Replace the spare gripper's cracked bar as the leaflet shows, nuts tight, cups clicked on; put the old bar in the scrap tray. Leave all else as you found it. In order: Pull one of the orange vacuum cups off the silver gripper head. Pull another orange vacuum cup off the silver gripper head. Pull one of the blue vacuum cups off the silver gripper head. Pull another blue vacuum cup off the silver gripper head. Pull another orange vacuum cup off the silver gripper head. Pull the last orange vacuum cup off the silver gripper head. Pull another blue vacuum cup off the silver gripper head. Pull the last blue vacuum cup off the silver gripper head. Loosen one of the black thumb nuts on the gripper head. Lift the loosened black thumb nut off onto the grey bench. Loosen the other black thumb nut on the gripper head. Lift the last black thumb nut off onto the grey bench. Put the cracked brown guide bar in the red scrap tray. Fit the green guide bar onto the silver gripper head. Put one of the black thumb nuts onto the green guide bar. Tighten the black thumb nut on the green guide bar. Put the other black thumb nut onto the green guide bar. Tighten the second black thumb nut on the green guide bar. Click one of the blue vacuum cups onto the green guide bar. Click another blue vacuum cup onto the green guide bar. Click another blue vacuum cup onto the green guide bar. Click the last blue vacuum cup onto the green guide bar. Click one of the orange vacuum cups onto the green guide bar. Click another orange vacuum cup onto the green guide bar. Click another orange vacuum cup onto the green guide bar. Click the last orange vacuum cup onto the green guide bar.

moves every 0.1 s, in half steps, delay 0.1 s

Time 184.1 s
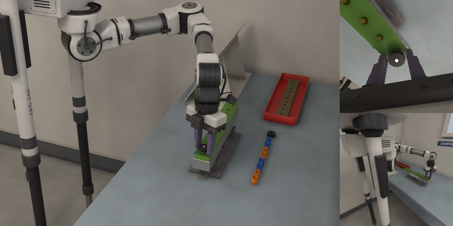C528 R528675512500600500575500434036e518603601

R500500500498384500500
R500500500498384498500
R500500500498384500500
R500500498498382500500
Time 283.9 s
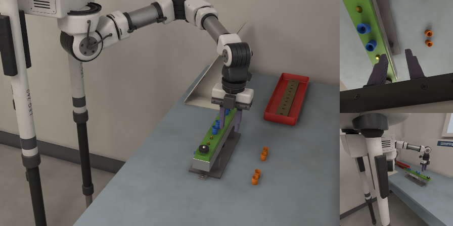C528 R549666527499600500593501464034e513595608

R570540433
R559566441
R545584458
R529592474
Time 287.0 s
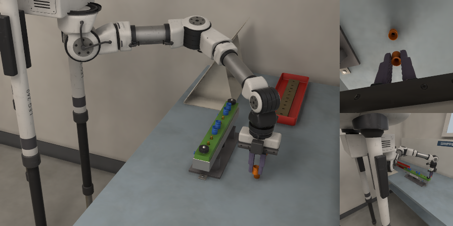C528 R566689509500600500593500464017e523611586

R462398514
R439416523
R418438531e475460558
R403466536
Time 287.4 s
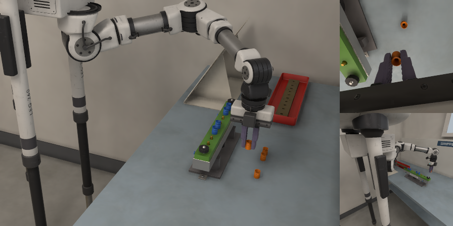C528 R557670513501600500593499464017e520599592

R397484537
R403496534
R415504532
R441516520
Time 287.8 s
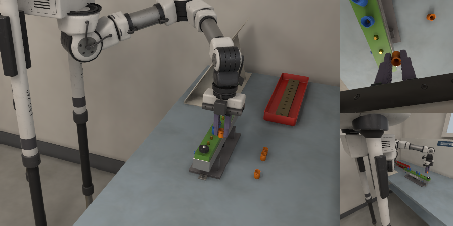C528 R538666520501600500593499464017e514594605

R466526511
R485522505
hold
hold
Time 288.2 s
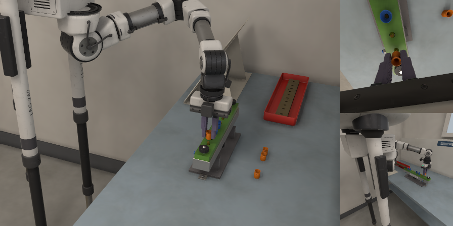C528 R532670523500600500593500464017e512594609

hold
hold
R502508500
R502516500
R502520500
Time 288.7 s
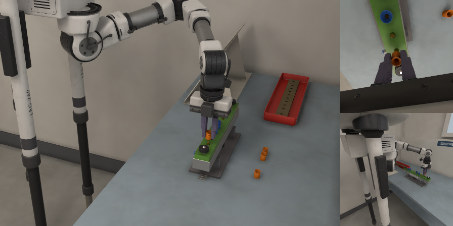C528 R532670523500600500593500464017e513594609

R500520500
R500522500
R502524500
R502524500
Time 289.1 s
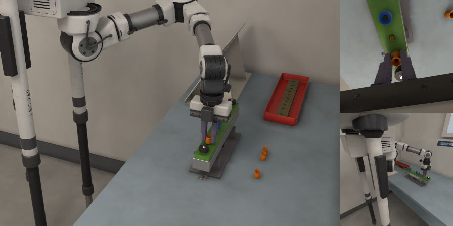C528 R532674523500600500593500464017e513596609

hold
R502510500
R502502500
R502500500
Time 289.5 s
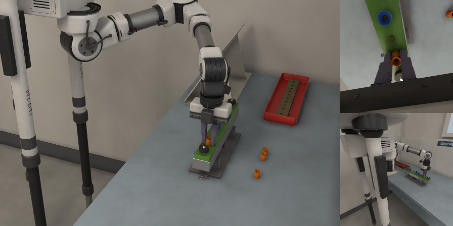C528 R532675523500600500593500464017e513597609

hold
hold
R502500498500500500517
hold
hold
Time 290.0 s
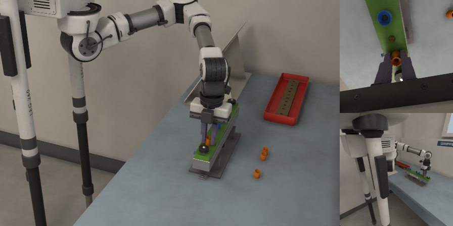C528 R532675523500600501593501464017e513597609

hold
hold
R500500500
hold
